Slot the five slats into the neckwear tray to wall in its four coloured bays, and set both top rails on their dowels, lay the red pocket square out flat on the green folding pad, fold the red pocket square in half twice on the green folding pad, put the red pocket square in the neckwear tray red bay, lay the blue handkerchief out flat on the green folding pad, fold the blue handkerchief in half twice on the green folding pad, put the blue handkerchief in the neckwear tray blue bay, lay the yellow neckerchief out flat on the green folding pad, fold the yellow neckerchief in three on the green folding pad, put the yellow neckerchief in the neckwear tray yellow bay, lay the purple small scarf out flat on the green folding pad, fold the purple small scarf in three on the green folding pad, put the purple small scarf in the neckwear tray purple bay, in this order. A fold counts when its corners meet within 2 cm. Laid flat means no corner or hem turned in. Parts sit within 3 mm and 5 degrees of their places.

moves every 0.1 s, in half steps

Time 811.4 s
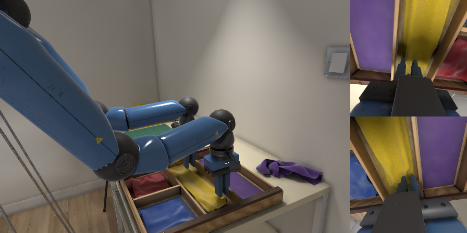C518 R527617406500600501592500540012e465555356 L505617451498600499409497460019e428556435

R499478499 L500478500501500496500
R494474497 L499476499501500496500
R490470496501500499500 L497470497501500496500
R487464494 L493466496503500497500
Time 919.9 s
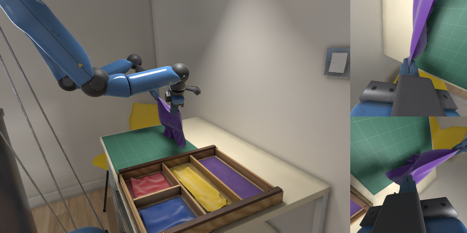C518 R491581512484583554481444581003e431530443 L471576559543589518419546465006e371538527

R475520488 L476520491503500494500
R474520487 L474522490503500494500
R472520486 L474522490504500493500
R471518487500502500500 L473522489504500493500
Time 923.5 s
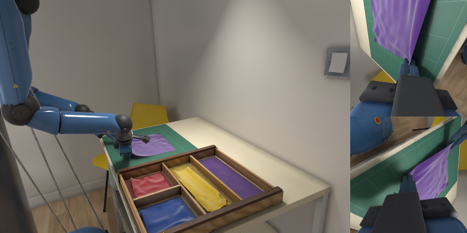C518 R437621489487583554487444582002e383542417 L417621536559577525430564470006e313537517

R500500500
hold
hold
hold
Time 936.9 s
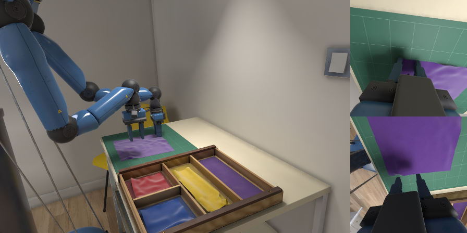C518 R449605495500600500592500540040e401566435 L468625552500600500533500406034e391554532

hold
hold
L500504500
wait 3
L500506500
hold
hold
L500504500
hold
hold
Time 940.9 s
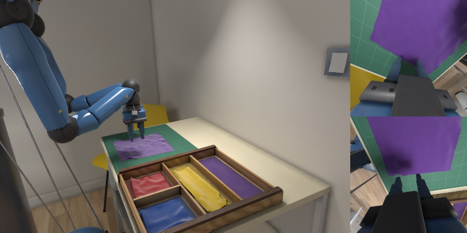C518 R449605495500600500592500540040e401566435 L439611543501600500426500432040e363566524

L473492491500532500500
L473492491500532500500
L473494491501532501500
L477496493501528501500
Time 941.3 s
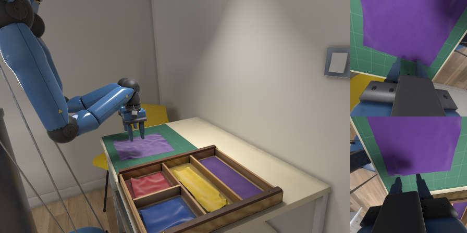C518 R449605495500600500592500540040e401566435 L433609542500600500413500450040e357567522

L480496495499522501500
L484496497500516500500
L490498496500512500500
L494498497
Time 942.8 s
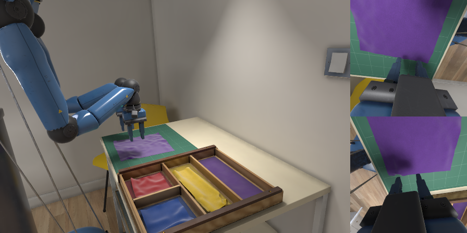C518 R449605495500600500592500540040e401566435 L430609541500600500407500463040e354567522

L500500500
hold
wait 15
R500510500 L501506499
R499520499 L501514499
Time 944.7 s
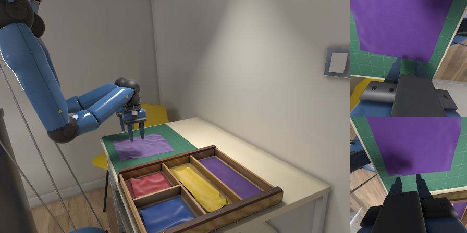C518 R449605495500600500592500540040e401566435 L430609541500600500407500463040e354567522

R499530499500502500500 L501524499
R499538499501504499500 L500532500
R499544499 L499536499
R499544499500502500500 L501536499500502500500
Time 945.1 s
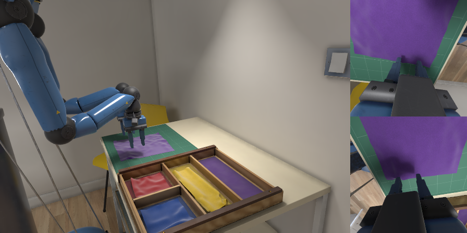C518 R449614495500600500592500538040e399566433 L430616540500600500407500463040e353567521

R499544499500504500500 L503534497
R499542499 L503532500
R499532499501502499500 L500526500
R499518499 L500516500
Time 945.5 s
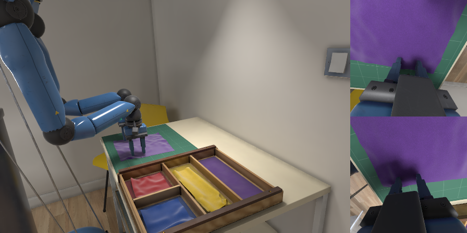C518 R449623494500600500593500536040e398566432 L430623540500600500407500464040e353567521

R499506499
R500502500
hold
hold
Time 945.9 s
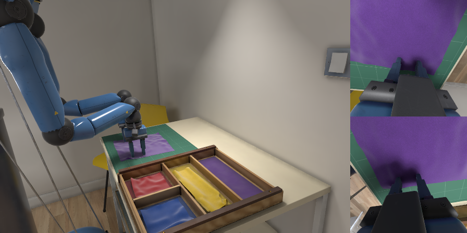C518 R449624494501600500593499536040e398566432 L430624540500600500407500464040e353567521

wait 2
L499500499
R500502500 L499504499
R500504500 L500506500
R500506500 L500506500
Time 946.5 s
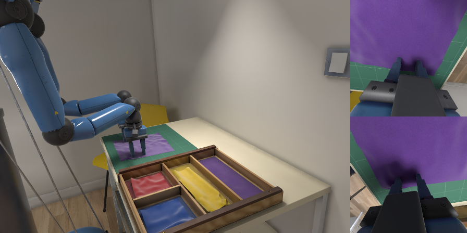C518 R449624494501600501593499536040e398566432 L430625540500600500407500464040e353567521

R500506500 L500506500
R500506500
hold
hold
hold
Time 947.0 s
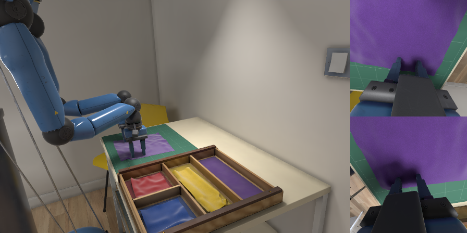C518 R449624494501600500593499536040e398566432 L430625540500600500407500464040e353567521

hold
hold
R500506500500500503500
R500506500500500503493 L500504500499500501493
hold
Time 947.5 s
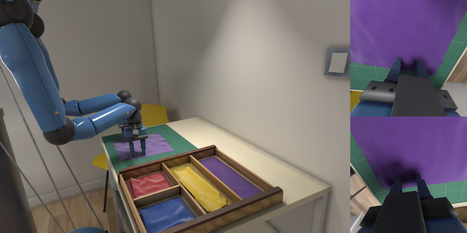C518 R449624494500600500593500536040e399566432 L430625540500600500407500464040e353567521

L500506500
L500506500500500500504
R499504499500500500504
R499506499
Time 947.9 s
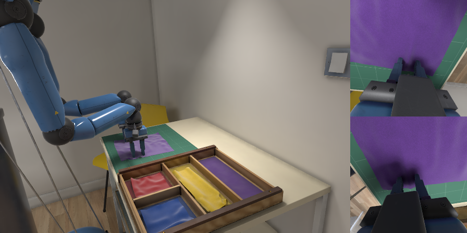C518 R449624494500600500593500536034e399566432 L430625540500600500407500464034e353567521

R499506499500500500494 L500506500499500501494
hold
hold
hold
hold
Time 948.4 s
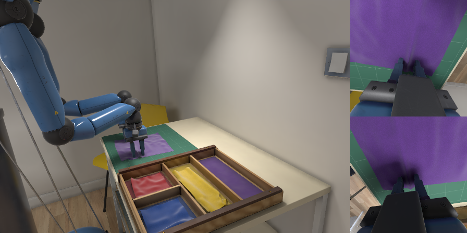C518 R448624494500600500593500536028e399566432 L431625540500600500407500464028e353567521

R500506500
R500506500499500501493 L499504501500500500493
hold
L500506500
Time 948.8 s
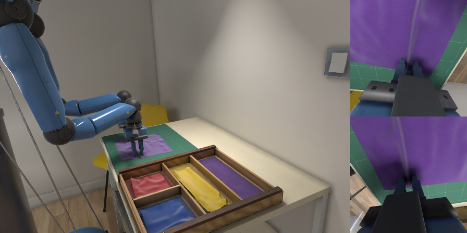C518 R449624494500600500593500536021e399566433 L431625540500600500407500464021e353567521

L500506500499500501500
R500504500501500501494 L500506500499500501494
R500506500
R499506499500500500500
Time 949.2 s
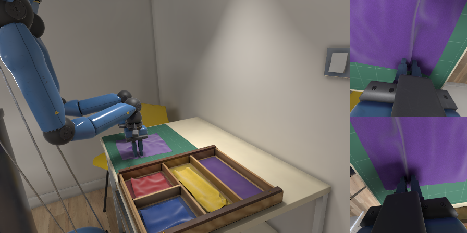C518 R449624494499600500593500536015e399566432 L431625540500600500407500464016e353567521

hold
R499506499500500500495 L497506500500500500494
hold
hold
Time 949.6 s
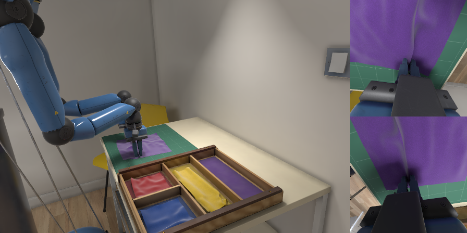C518 R448624494500600500593500536011e399566432 L431625540500600500407500464010e353567521

R500506500499500501497
R500506500499500501496 L500506500499500501497
hold
hold
hold
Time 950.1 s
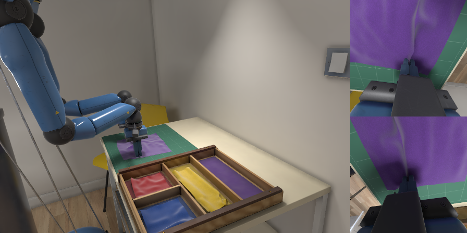C518 R449624494500600500593500536004e399566433 L431625540500600500407500464005e353567521

R499506499501500501495
hold
R499506499500500500500
hold
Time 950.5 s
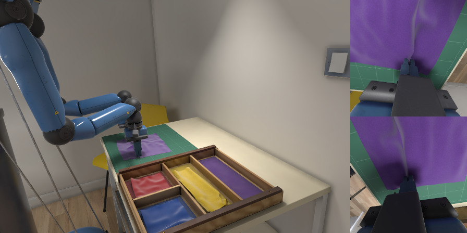C518 R449624494500600500593500536002e399566432 L431625540500600500407500464005e353567521

hold
hold
hold
hold
hold
hold
hold
hold
hold
hold
hold
hold
hold
hold
R499508499
hold
R499506499
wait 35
R501504499 L500500500
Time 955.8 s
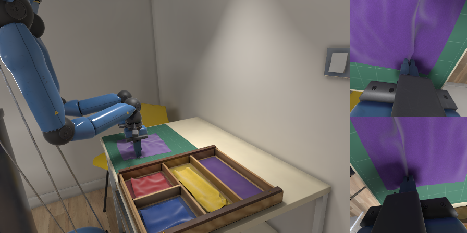C518 R449624494500600500593500536002e399566432 L431625540500600500407500464004e353567521

R503500500 L501496501
R504492501 L506490503500500500495
R507486501 L509484502
R509482502 L510480504
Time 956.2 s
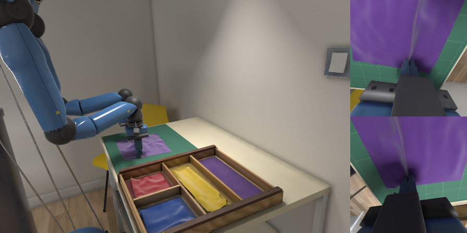C518 R450622495500600500593500536002e399566433 L432622541500600500407500464003e354567522

R510480504 L510480504
R499504499 L496506499
L493514496
hold
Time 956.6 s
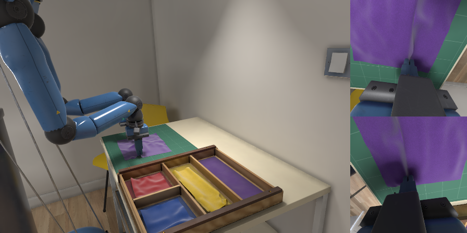C518 R450622495500600500593500536002e399566433 L432622540500600500407500464002e354567522

L500498500
hold
hold
R500494500 L501496501
R501486501 L504492501
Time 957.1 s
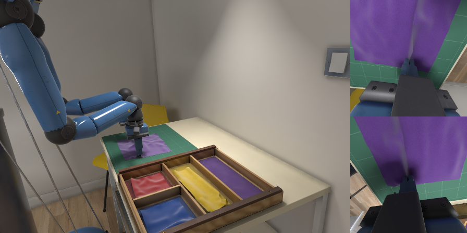C518 R450621495500600500593500536002e399566433 L432621541500600500407500464002e355567522

R506482503 L507486501
R509482502 L507482501
R509480502 L509480502
R510480504 L510480504
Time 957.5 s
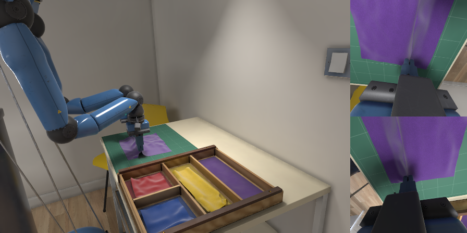C518 R452617495500600500593500536002e401566434 L434618541500600500407500464002e356567522

R512480505 L512480505
R513482504 L513480506
R513482504 L514482505
R514482505 L514484505
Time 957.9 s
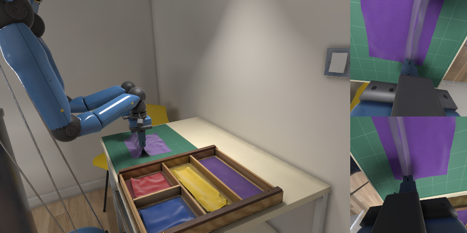C518 R455613496500600500593500536002e403565436 L437613542500600500407500464002e360566523

R517484505 L514484505
R517486505 L517484505
R516486506 L519486506
R516486506 L519488506
